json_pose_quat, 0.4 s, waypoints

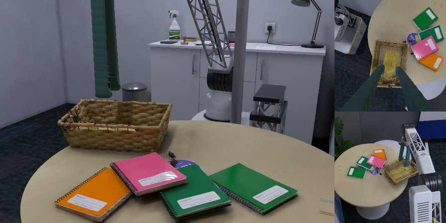R 162 946 910, 0 0 -100, -26 96 -1, 60. Camera -399 1765 1146, 39 -87 -31, -91 -41 0
{"arm": {"position": [0.162, 0.946, 0.910], "rotation": [0.000, -0.133, 0.991, -0.003], "gripper": 0.060}}

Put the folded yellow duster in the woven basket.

{"done": true}
